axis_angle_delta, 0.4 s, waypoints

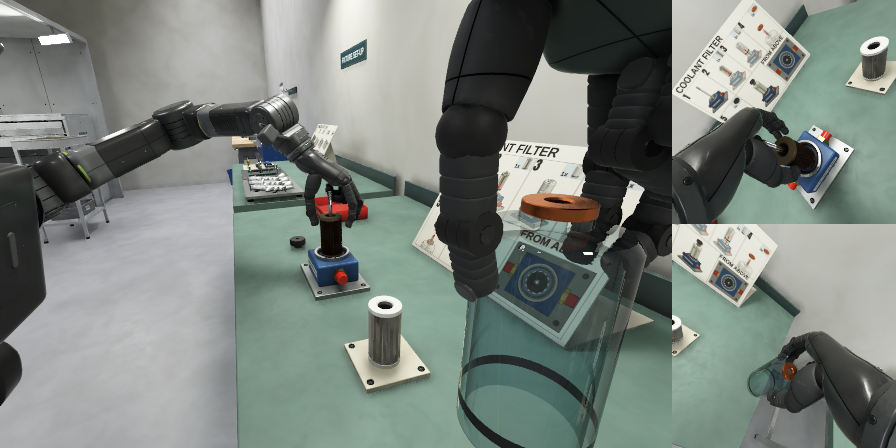R 561 -419 1125, 0 0 -100, 100 1 0, 50, tips 16 13 124, 24 78 126, 7 78 125, -10 43 56, -22 42 51. L 608 89 982, 0 0 -100, -91 42 0, 53, tips 15 -14 125, 23 -82 125, 6 -81 125, -10 -40 65, -21 -39 59. Camera 440 -517 1183, 27 91 -32, 96 -29 -3

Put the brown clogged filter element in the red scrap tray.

right position: 0.0 0.0 0.1; gripper: 3.5; thumb: 0.2 3.1 -0.7; index: -0.3 -1.6 -0.2; middle: -0.1 -1.5 -0.4; ring: 0.0 0.0 0.0; little: 0.1 -0.1 0.0
left position: 0.0 0.0 0.0; rotation: -0.95 -0.24 0.21 0.1; gripper: 5.3; thumb: 0.0 -0.1 0.0; index: 0.0 0.4 0.0; middle: 0.0 0.3 0.0; ring: 0.0 0.0 0.1; little: 0.0 0.0 0.1
